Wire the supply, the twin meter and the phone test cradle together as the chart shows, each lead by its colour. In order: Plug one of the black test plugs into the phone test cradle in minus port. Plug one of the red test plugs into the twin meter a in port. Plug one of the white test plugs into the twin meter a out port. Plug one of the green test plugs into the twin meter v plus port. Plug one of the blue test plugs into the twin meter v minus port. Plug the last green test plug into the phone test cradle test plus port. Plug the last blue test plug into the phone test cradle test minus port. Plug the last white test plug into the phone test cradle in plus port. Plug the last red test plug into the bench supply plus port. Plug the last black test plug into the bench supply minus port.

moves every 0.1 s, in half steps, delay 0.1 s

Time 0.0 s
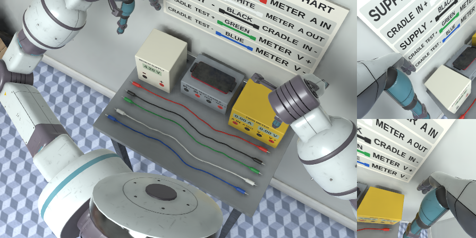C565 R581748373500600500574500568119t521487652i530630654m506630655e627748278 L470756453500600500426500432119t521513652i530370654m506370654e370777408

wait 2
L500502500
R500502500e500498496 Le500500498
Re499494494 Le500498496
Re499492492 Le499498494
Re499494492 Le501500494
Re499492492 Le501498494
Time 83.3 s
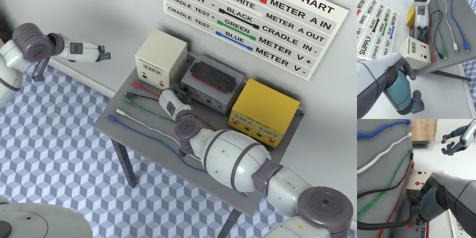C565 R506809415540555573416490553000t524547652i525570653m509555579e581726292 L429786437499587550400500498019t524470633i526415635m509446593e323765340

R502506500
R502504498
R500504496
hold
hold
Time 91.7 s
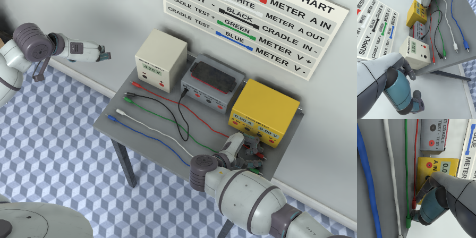C565 R567817362584554489516495599012t521535653i523581655m509554593e590736269 L429787437499587550400500498019t524470633i526415635m509446593e323765340

R494500501500522498500
R492500499500520498500e481514530
R492500499500518498500
R494498501500512498500
hold
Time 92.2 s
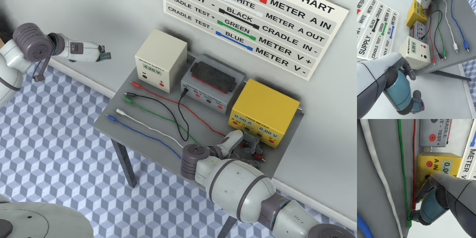C565 R565817361581553476532495595012t521535653i523581655m509554593e586740275 L429787437499587550400500498019t524470633i526415635m509446593e323765340

hold
hold
hold
hold
hold
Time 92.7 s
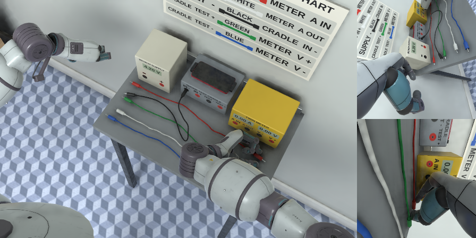C565 R565817361581553475532495595012t521535653i523581655m509554593e586740275 L429787437499587550400500498019t524470633i526415635m509446593e323765340

hold
hold
hold
Rt500501500i500498500
R500502502500506500500t500504500i500496500
R501502506500516500500t500504499i500495499m500500499
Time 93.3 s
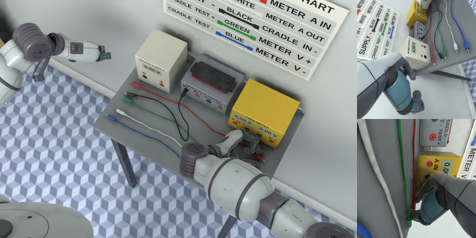C565 R565817361581553474534495594010t521536653i523579655m509554593e585740276 L429786437499587550400500498019t524470633i526415635m509446593e323765340

R501500508500520500500t501510498i502490497m500500496
R501498508500520500500t501514496i502485495
R499500506500520500500t501514496i502487496m500500496
R501500506500522500500t501509497m500500496
R501502506500520500500t502507498i501494498m500500496
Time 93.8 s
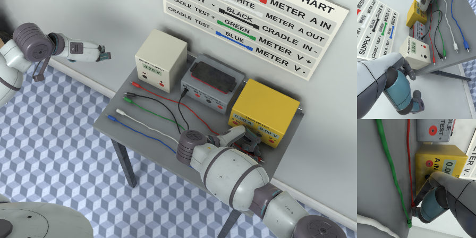C565 R565817362574553459551495586000t521547651i525568652m509555587e580745281 L429786437499587550400500498019t524470633i526415635m509446593e323765340

R500502504500516500500t502504499i501496499m500500496e486504519
Rt502501500i500499500m500500496
R500504502t502498501i499501501m500500496
R502508502500500500500t502497501i499502501
R502510500t502497501i499503501m500500499
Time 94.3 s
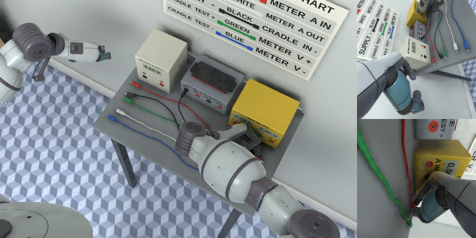C565 R565817363571553454557495582000t520544652i524570654m509555581e578745284 L429787437499587550400500498019t524470633i526415635m509446593e323765340

R502512500t503498501m500500502
R500500500500500500500i499503501m500500504
R502500500t501499501m500500505
Rt500499500i500503500m500500504
Rm500500503
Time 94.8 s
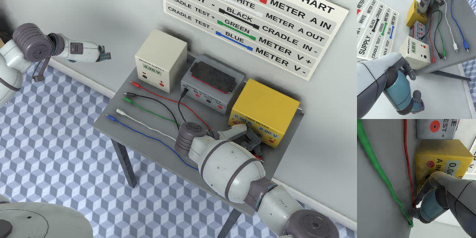C565 R565818363571553453558495582003t521541653i524574655m509554586e578746284 L429787437499587550400500498019t524470633i526415635m509446593e323765340

Ri500501500
Rm500500502
hold
R500502502
R500504500i500501500
R500506500m499500501
Rt500501500i500498500 L500502500
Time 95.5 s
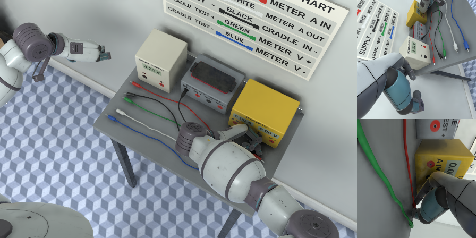C565 R565818363571553453558495582003t521541653i524575654m509554589e578746284 L429786437499587550400500498019t524470633i526415635m509446593e323765340

Rt501503500i501495500
Rt501505499i501494499m500500497
Rt501505499i501494498m501500496
Rt501504499i501493498
Rm500500496
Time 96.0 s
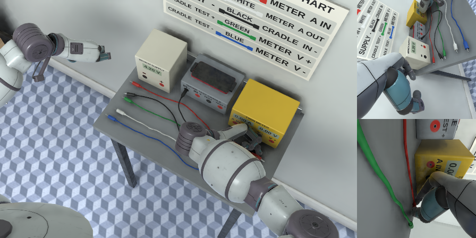C565 R565818363571553454557494582000t521545652i524573655m509555586e578746284 L429787437499587550400500498019t524470633i526415635m509446593e323765340

Rm500500496
Rm500500496
Rm500500496
Rm500501497
Rm500501498
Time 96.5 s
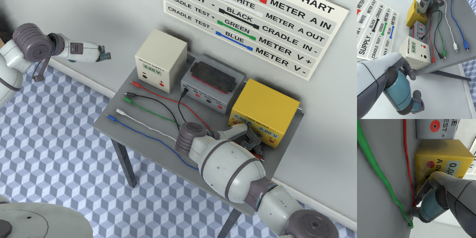C565 R565818363571553454557494582000t521545652i524573655m509555580e577746284 L429787437499587550400500498019t524470633i526415635m509446593e323765340

R500500500500500500500
R500498500
R500494498498500502500t500504499m500500499
R500490498t500502500i500497499m500500501
R500488498t500501500i500499500m500499503
R500490498m500499504
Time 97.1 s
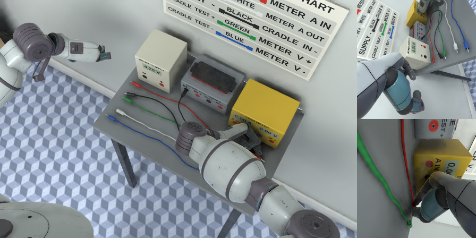C565 R565816363571553453557495582000t521544653i524572654m509556579e578745283 L429787437499587550400500498019t524470633i526415635m509446593e323765340

R500496500i500498500m500499504
hold
Rt500502500m500500502
Rt500503500i500497499
R496492498500496500500
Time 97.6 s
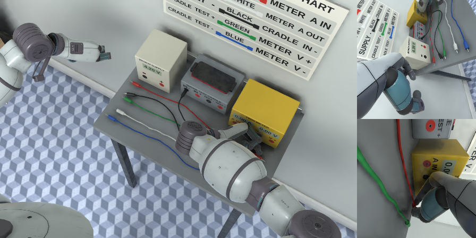C565 R565816363571553453557495582000t521544653i524572655m509554584e578745283 L429787437499587550400500498019t524470633i526415635m509446593e323765340

R491482495500490500500
R491476495500486500500t501504499i501497499
R491478493500484500500
R491484495500484500500
R492490497500482500500
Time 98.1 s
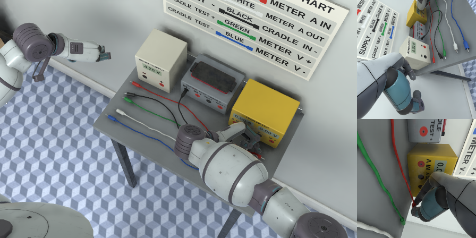C565 R563811362576553462548495588000t521545653i525572655m509554585e582741280 L429787437499587550400500498019t524470633i526415635m509446593e323765340

R492492501498482500500e513482493
R492494501500482498500
R490496501500480500500
R488496499500480500500
R490494501500480500500
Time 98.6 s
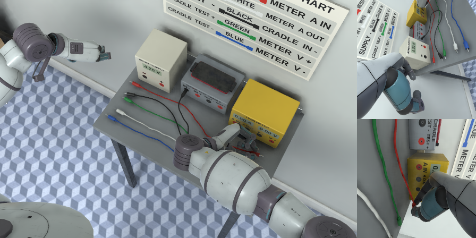C565 R561809362582552475532495595000t521545653i525572655m509554585e586737277 L429787437499587550400500498019t524470633i526415635m509446593e323765340

R488498503500478502500
R488496505500476500500e515478486
R486498503500476500500
R486496503500474500500
R484498502498474502500
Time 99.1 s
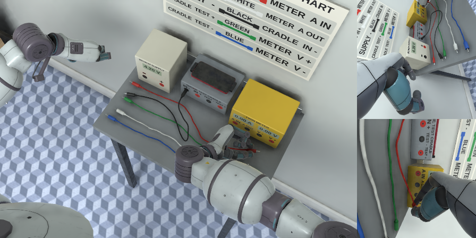C565 R557808364585552493511495599000t521545653i525572655m509554585e590733273 L429787437499587550400500498019t524470633i526415635m509446593e323765340

R486496503500472502500
R486498503500472500500e518478480
R484500504500472500500t501505499i500495499m500500499
R484500506500472502500t501504499i500496499
R486500505500470502500i500495499
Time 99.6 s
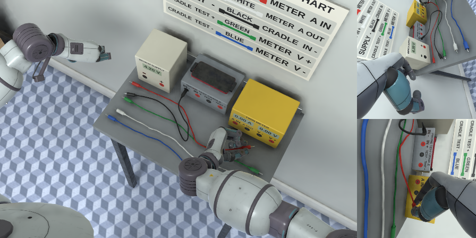C565 R553807366584552515486495599000t522545653i524572655m509554584e594728268 L429787437499587550400500498019t524470633i526415635m509446593e323765340

R486500503500470500500t501505498m500500498e516476474
R488500505500472500500t501506498i501494498m500501498
R489500507500472502500t501505498i501495498m500501498
R491504507498472502500t501506498i501494498m500501498
R491502507498472502500m500500498e516476476
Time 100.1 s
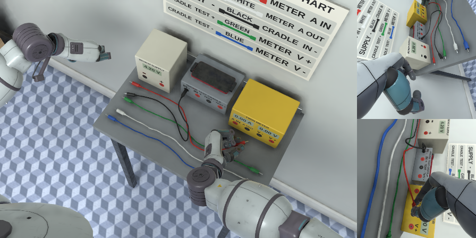C565 R549807368577553536460496592000t522545653i524571655m509555582e598723261 L429787437499587550400500498019t524470633i526415635m509446593e323765340

R493502509498472502500m500500498
R493502509498472502500
R495502511500474502500m500500499
R495502511500476504500e508482483
R495502511498476504500
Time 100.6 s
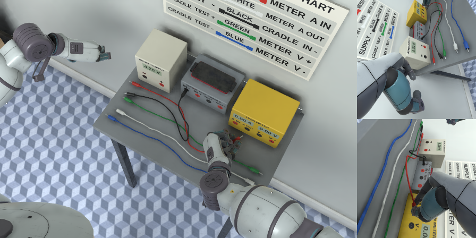C565 R546808372566554553439496579000t522545652i524571655m509556579e601718256 L429787437499587550400500498019t524470633i526415635m509446593e323765340

R497502510498478502500
R499502510500480502500
R499502512500480502500t500505499i501495499
R499502512498480502500t500506499i501494499
R499504510498482500500t500505499
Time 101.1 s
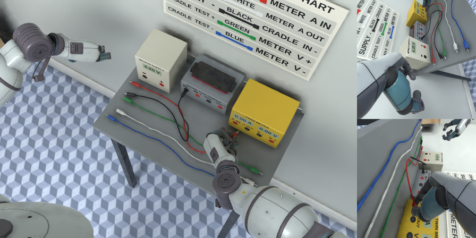C565 R545808375553555564425495566000t522545653i524572655m509556579e602715253 L429787437499587550400500498019t524470633i526415635m509446593e323765340

R497504508500482500500t501506498i501494498
R497502510500482502500t501504499i501496499m500500501e501496494
R499502510500484502500t500503499i500497499m500499503
R499502510500484502500m500499504
R499504506498488500500m500500504
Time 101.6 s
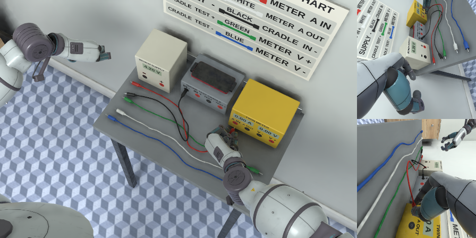C565 R543809378542555572416495553000t521545653i524572655m509555581e602715251 L429787437499587550400500498019t524470633i526415635m509446593e323765340

Rt501503499
R500498500500498500500
hold
R500500500
hold
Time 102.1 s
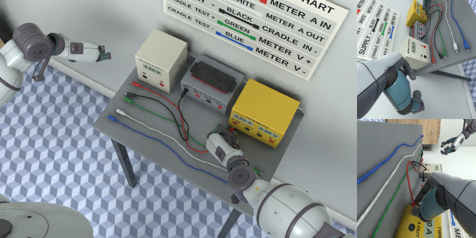C565 R543809378539556573413496550000t522545653i524572655m509555584e603714251 L429787437499587550400500498019t524470633i526415635m509446593e323765340

hold
hold
hold
hold
hold
R500498502500498500500
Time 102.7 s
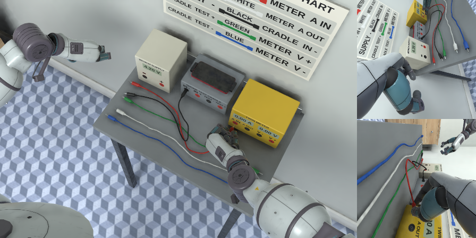C565 R543809378539556573413496550000t522545653i524572655m509555584e602715251 L429787437499587550400500498019t524470633i526415635m509446593e323765340

R500498504500496500500
R502498504498494502500
R504500502
R504500504500498500500
R502500504
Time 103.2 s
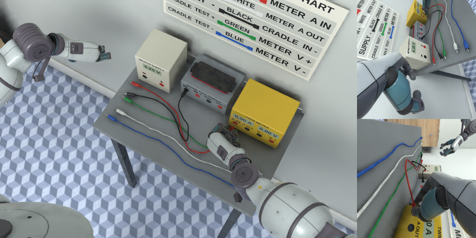C565 R544809379536556574412495547000t522545653i524572655m509555584e603715250 L429787437499587550400500498019t524470633i526415635m509446593e323765340

R503500506
R503500506
R503502506
R503500506
R503500506
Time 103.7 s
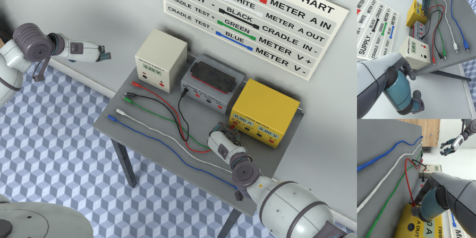C565 R544809381536556574412495547000t522545653i524572655m509555584e602715251 L429787437499587550400500498019t524470633i526415635m509446593e323765340

R503498506
R503500506
R505500508t499504499
R505500508i501496499
R505500508t499505499i501495499m500500499
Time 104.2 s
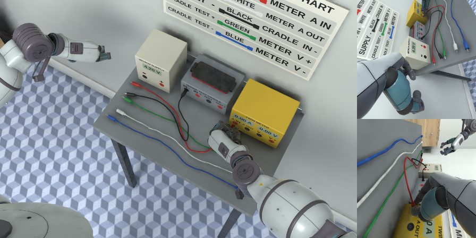C565 R545809382536556574412495547000t521546652i524570655m509555584e602715251 L429787437499587550400500498019t524470633i526415635m509446593e323765340

Rt500503499i500497499
R502502504t500503499i500497499
Rt501504499i501496499m500500498
hold
Rt501505499i501495498m500500497
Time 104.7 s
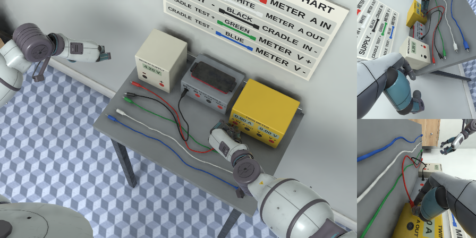C565 R545809383536556574412495547000t521547652i525569655m509555582e602715252 L429787437499587550400500498019t524470633i526415635m509446593e323765340

hold
Rt500502499i500498499m500500499
Rt500499500i500500501m500500502
Ri500501501m500500502
Rt500499500i500501500
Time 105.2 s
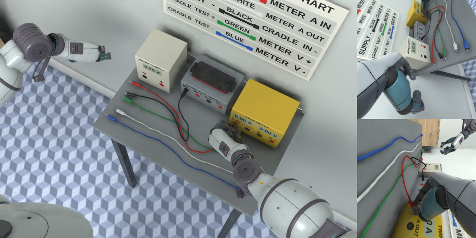C565 R545809383536556574412495547000t521547652i525570655m509555582e602715252 L429787437499587550400500498019t524470633i526415635m509446593e323765340

Rt500499500i500501499
Rt500498500i500502500
Rt500496500i499504500
Rt501496500i500503500
hold
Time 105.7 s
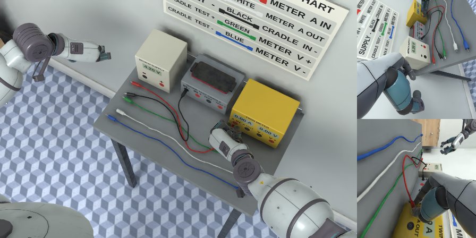C565 R545809383536556574412495547001t521543652i524574655m509555582e602715252 L429787437499587550400500498019t524470633i526415635m509446593e323765340

Rt500499500i500502500m500500503
R500502498m500501504
R498504496t499499501m499500507
R497506494t500499501m499499506
R497508494m500499505
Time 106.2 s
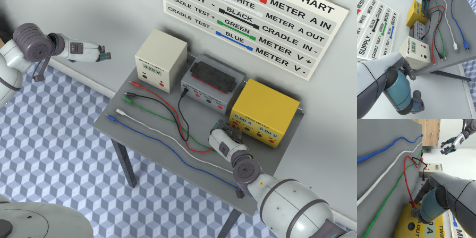C565 R545810382536556574412495547004t521541653i524575655m508555589e602716251 L429787437499587550400500498019t524470633i526415635m509446593e323765340

R499510494
R499508494m500500502
R499506494
hold
hold
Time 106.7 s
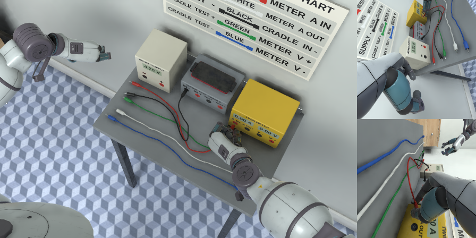C565 R545812381536556574412495547004t521541653i524575655m508554593e602717250 L429787437499587550400500498019t524470633i526415635m509446593e323765340

Ri499500500
Rt500504500i500497500
Rt500505500i500496500
Ri501495500
Rt500500499i500499500
Rt501506498i501493498m500500499
Rt501513496i502487495m500499496
